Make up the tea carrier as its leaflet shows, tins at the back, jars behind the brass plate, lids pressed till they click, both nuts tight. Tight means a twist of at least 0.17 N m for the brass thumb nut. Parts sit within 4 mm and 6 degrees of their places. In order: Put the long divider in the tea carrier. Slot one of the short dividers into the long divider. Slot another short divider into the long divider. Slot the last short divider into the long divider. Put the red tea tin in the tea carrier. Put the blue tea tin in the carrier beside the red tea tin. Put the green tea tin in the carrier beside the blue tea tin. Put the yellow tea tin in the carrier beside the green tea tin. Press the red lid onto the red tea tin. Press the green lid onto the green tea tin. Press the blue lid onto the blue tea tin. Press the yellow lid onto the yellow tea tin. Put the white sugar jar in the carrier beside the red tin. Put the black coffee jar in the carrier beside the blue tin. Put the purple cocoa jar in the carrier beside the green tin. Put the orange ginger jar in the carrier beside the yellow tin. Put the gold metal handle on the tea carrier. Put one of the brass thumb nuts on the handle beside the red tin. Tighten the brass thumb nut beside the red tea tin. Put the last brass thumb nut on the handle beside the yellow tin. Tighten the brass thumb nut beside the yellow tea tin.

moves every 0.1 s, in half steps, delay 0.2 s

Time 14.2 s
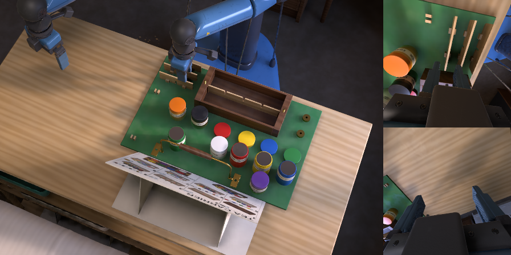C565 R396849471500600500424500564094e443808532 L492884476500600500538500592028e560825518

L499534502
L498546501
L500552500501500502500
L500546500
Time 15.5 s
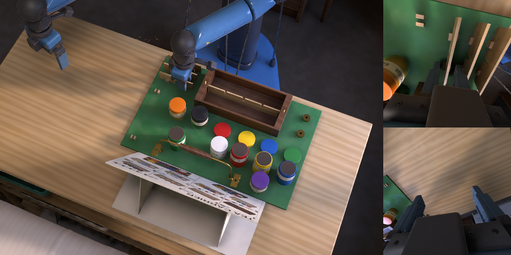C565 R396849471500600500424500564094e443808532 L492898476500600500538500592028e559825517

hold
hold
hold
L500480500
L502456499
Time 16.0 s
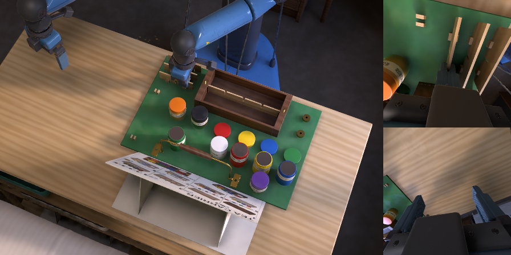C565 R396849471500600500424500564094e443808532 L492898476500600500538500592003e559825517

L510434499500494500500
L522418496501486498500
L545424490501470498500
L566442484501454498500
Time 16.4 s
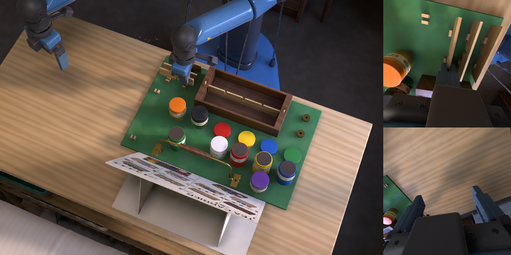C565 R396849471500600500424500564094e443808532 L493889476499600500537500593003e561825518

L584466481503442497500
L596486478503434497500
L599498477503430497500
L599500477501430496500
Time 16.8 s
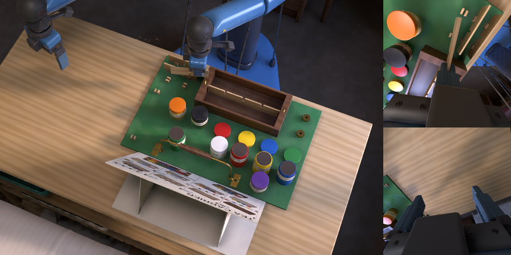C565 R396849471500600500424500564094e443808532 L506876473500600502505498600003e568826522

L601500476500430494500
L601502476502430493500
L601504476502430493500
L599504477500432494500
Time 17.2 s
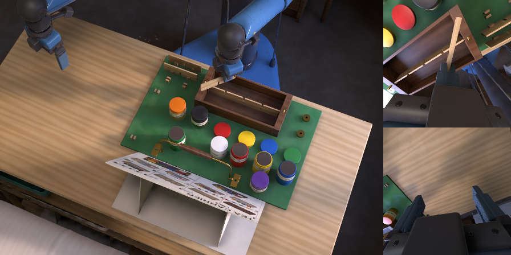C565 R396849471500600500424500564094e443808532 L528875468501600504454497589003e575826529

L589508477500438494500
L578516481500446494500
L553522488501464496500
L528524494501480498500
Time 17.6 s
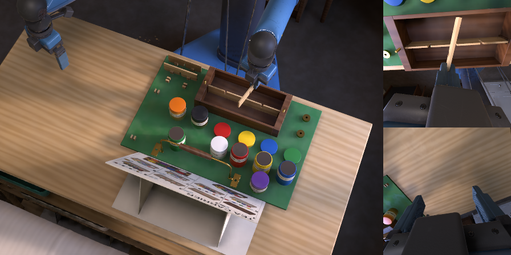C565 R396849471500600500424500564094e443808532 L549876463502600506417498555003e575825534

L512516499
hold
hold
hold
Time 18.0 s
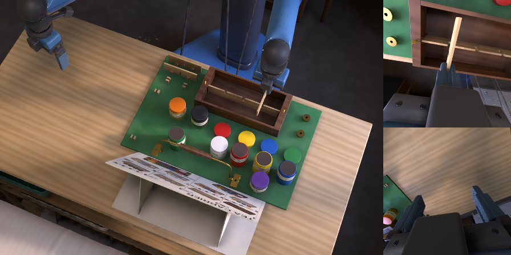C565 R396849471500600500424500564094e443808532 L557880461502600507408499539003e574825534

L499508498
L498516499
L498518499498498499500
L499516498
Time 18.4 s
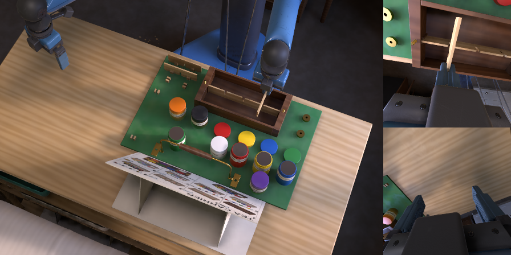C565 R396849471500600500424500564094e443808532 L556882461502600507408500539003e574825534

L499510496500500500500
L497504490
L498506494493500504500
L500512500487500506500
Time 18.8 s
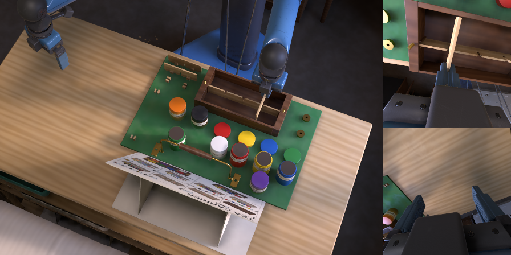C565 R396849471500600500424500564094e443808532 L556885460503600506408500538003e574825534

L501512502488500503500
L501510504
L501516504
L500522500
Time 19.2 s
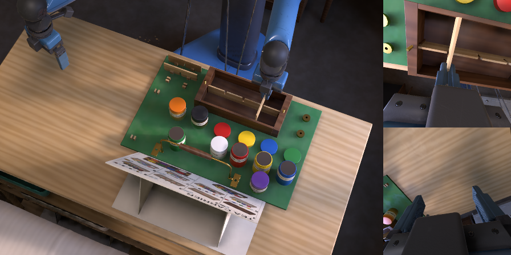C565 R396849471500600500424500564094e443808532 L556887460500600499408501538003e575825537

L500526500
L500528500
L501526502
L501522502
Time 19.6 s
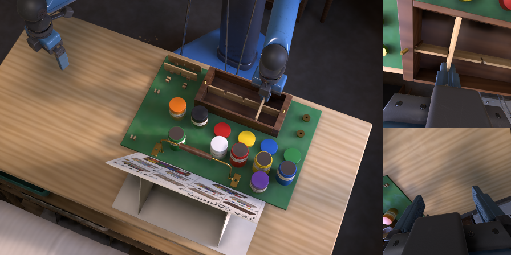C565 R396849471500600500424500564094e443808532 L556892460501600499408501538003e575825538

hold
hold
hold
L500500500501500502515
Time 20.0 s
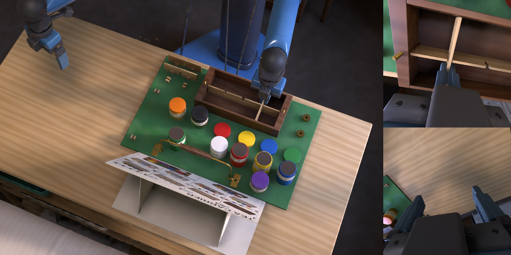C565 R396849471500600500424500564094e443808532 L556896460500600499408501538003e575825537

L500500500501500502511
hold
hold
hold
hold
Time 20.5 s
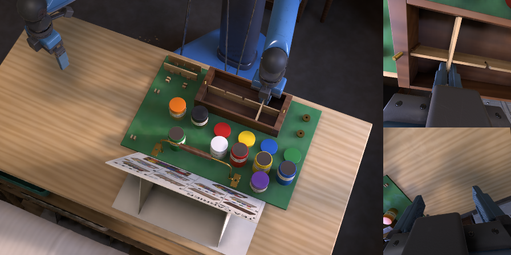C565 R396849471500600500424500564094e443808532 L556896460500600500408500538013e575825537

L501490502500500500514
L501472502
L494452502500506500500
L483436507500514500500
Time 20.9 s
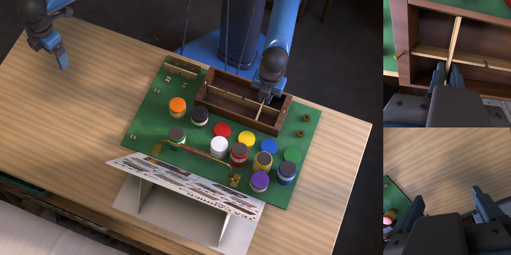C565 R396849471500600500424500564094e443808532 L556894460500600500408500538014e575825537

L464438514500526500500
L442458522500542500500
L426478531500556500500
L416492536500562500500
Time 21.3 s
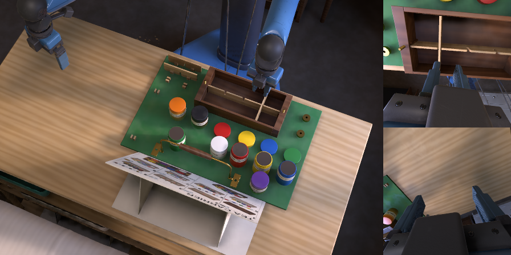C565 R396849471500600500424500564094e443808532 L550882463500600499415500552028e576825539

L410498535502566499500
L410500535502568499500
L410500535501566502500
L410502535501566502500
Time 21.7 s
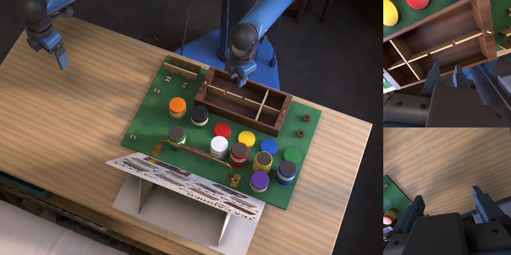C565 R396849471500600500424500564094e443808532 L531880470501600499449501586028e579825535

L410502535500568500500
L410500535500566500500
L414504534502562501500
L424508532502556501500
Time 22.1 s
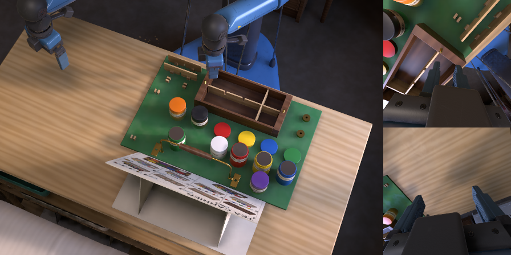C565 R396849471500600500424500564094e443808532 L512880478501600499497501600028e576826528

L442512524501544502500
L464516514501528502500
L483516507500514500500
hold
